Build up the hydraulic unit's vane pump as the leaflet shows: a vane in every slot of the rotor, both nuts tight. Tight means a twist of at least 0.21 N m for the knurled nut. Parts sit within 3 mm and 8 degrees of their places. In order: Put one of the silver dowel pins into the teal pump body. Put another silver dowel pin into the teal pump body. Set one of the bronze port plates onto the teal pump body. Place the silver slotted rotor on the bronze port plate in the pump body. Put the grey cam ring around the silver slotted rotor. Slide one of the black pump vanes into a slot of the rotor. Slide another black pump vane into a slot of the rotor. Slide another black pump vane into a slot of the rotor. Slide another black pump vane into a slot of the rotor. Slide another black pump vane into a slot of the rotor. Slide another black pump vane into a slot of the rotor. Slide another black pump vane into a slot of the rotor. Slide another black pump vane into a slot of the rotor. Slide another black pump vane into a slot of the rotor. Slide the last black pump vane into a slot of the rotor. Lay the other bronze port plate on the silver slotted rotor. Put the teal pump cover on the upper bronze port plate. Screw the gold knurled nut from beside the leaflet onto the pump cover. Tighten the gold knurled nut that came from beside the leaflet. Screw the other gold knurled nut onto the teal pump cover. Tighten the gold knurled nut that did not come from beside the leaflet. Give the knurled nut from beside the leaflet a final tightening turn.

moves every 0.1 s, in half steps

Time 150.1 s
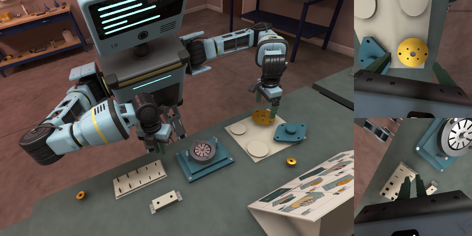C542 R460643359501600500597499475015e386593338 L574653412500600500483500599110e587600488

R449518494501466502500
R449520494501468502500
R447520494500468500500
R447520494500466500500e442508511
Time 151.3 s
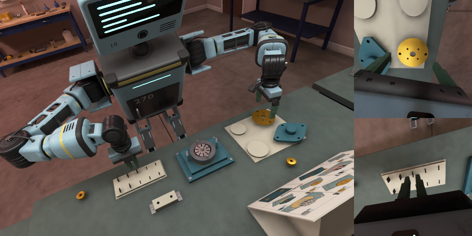C542 R431658355500600500593500537015e355603345 L574653412500600500483500599110e587599488

R500536500
R500526500
R500514500
hold
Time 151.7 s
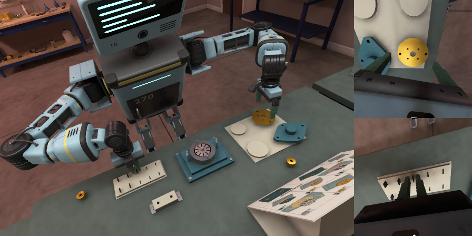C542 R431664355500600500593500538015e354606345 L574653412500600500483500599110e587599488

hold
hold
R500500500500500500494
hold
hold
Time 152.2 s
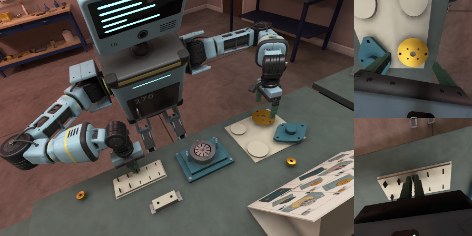C542 R431664355500600500593500538008e354606345 L574653412500600500483500599110e587599488

hold
R501500502500500500492
hold
R500500500
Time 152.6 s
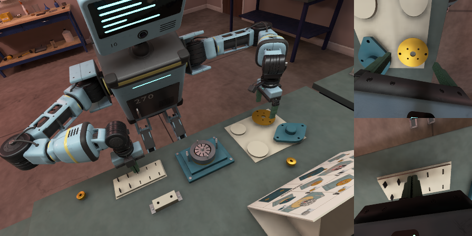C542 R431664356500600500593500538002e355606345 L574653412500600500483500599110e587599488

hold
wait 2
R500498500
R500492500
R500482500
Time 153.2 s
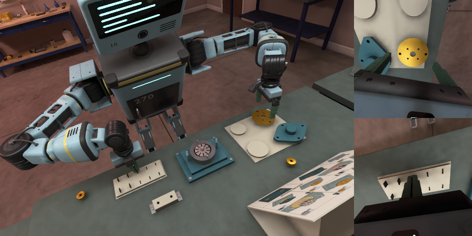C542 R431663356500600500593500538002e354606345 L574653412500600500483500599110e587599488

R502470499e501478497
R504456500500498500500
R510446503501496502500
R527446505500488500500
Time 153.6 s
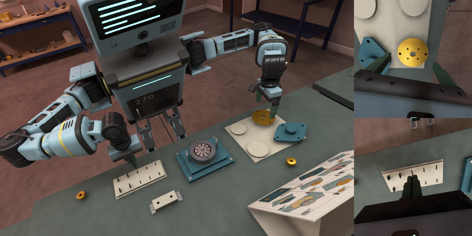C542 R433653356500600500592500540002e356601345 L574653412500600500483500599110e587600488

R545454507500480500500
R560464512500474500500
R571470514500470500500
R576474514500468500500e583480482
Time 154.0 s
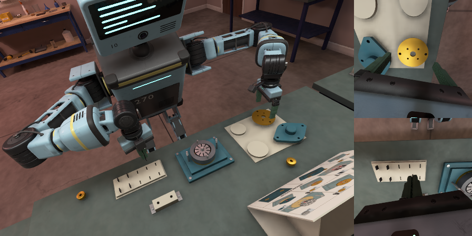C542 R446645358500600500581500558002e369597340 L574653412500600500483500599110e587600488

R578476514500466500500e585480487
R576476514500468500500e583482493
R575476512499468498500
R575482512499466498500
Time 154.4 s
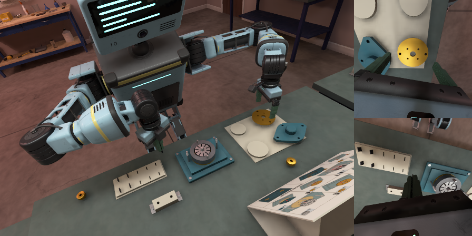C542 R461641361500600500567500574002e388593338 L574653412500600500483500599110e587599488

R576488514500466500500
R576494514500468500500
R576500514499468498500
R576502514499468498500
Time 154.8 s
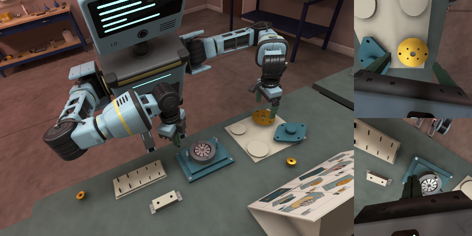C542 R479639364500600500544500590002e405593340 L574653412500600500483500599110e587599488

R572502516499468498500
R565506514500472500500
R553512510500478500500
R534522504499486498500
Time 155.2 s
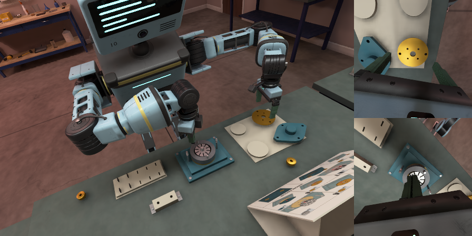C542 R492641367499600500526500597002e419594344 L574653412500600500483500599110e587599488

R516532503499492498500
R504534500
R500530500
R500522500
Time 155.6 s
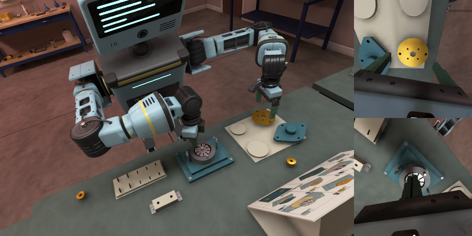C542 R494648367500600500524500597002e420597344 L574653412500600500483500599110e587599488

R499514498
hold
hold
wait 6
R500502500
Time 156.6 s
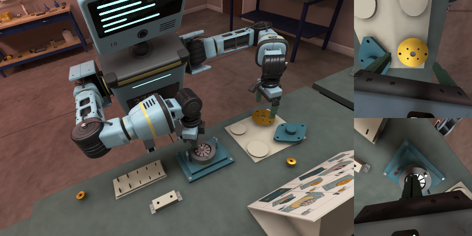C542 R493649367500600500524500597002e420598344 L574653412500600500483500599110e587599488

R502504499
R502504499
R502504499
R501504502
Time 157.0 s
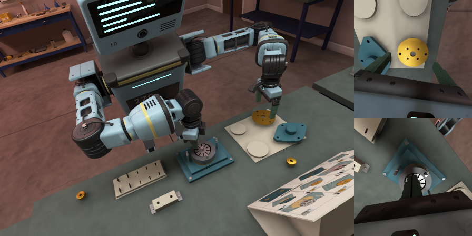C542 R494650367500600500524500597002e420599344 L574653412500600500483500599110e587599488

hold
hold
R501500502
R501502502
hold
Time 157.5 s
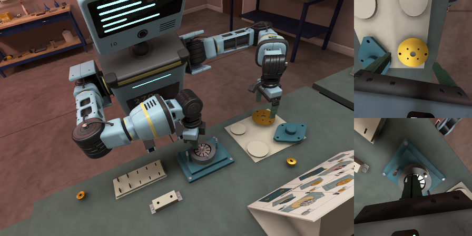C542 R494650367500600500524500597002e420599344 L574653412500600500483500599110e587599488

R500502500
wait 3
R500502500
R500506500
R500508500
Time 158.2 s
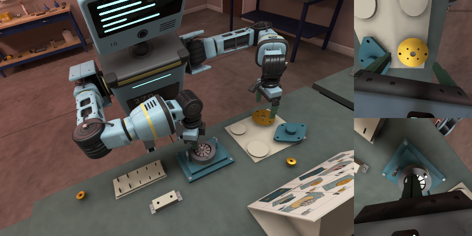C542 R494651367500600500524500597002e420599344 L574653412500600500483500599110e587599488

R500510500
R500510500e500498500
R500508500500500500514
R500504500500500500512
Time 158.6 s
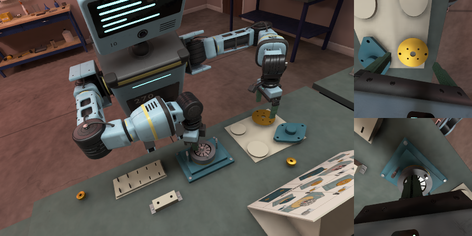C542 R494653367500600500524500597003e420599344 L574653412500600500483500599110e587599488

hold
hold
hold
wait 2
R500500500500500500504
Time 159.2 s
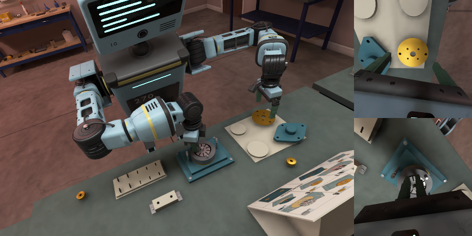C542 R494653367500600500524500597014e420600344 L574653412500600500483500599110e587599488

hold
R500500500500500500497
hold
hold
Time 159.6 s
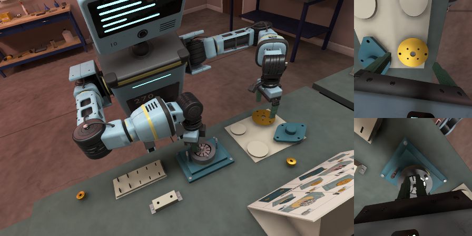C542 R494653367500600500524500597015e420600344 L574653412500600500483500599110e587599488

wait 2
R500494500
R500484500
R500468500
R497456499500502500500
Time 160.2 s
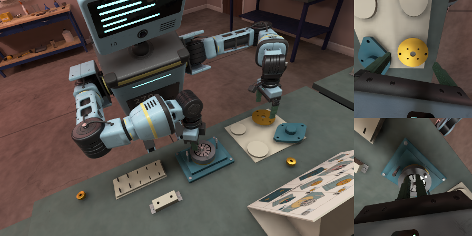C542 R494650367500600500524500597015e420598344 L574653412500600500483500599110e587599488

R486456497500506500500
R472464493500510500500
R453478490500520500500
R438492487500528500500
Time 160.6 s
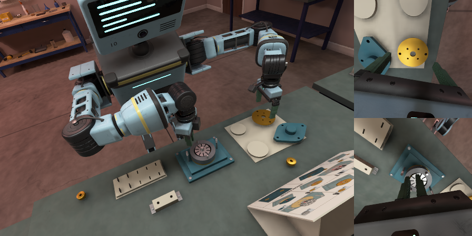C542 R488642366500600500532500595015e415594342 L574653412500600500483500599110e587599488

R426498485500530500500
R423500484501530502500
R423502484501532502500
R423502484501532502500e422496491
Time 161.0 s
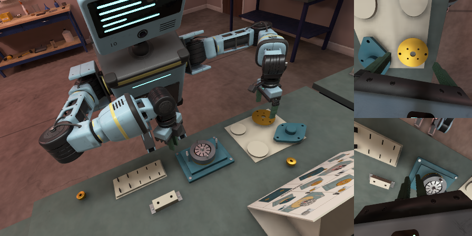C542 R472642362500600500553500585015e399594339 L574653412500600500483500599110e587599488

R423504482500532500500
R421508483500532500500
R418514481500530500500
R416522480501530502500
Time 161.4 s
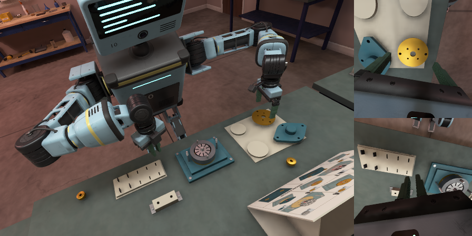C542 R454644358500600500572500570015e380595339 L574653412500600500483500599110e587599488

R414528481501530502500
R413530484500530500500e404514523
R412528482500530500500e402512530
R413528479501528502500e406514535
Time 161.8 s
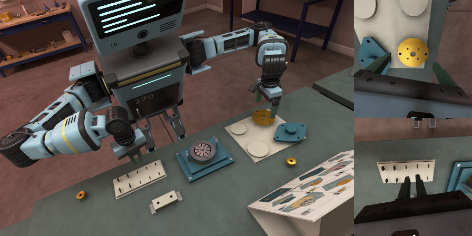C542 R435650354500600500586500551015e359599344 L574653412500600500483500599110e587599488

R425532483503524501500e422516536
R439532486500520500500
R463534492500512500500
R486536497500506500500
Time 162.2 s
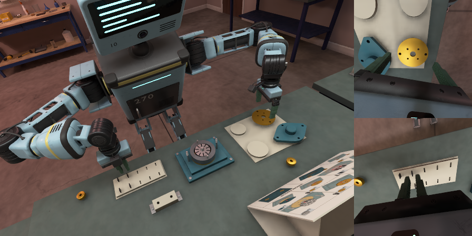C542 R422657352500600500592499538015e345602350 L574653412500600500483500599110e587599488

R497536499
R500532500
R501524502
R501512502
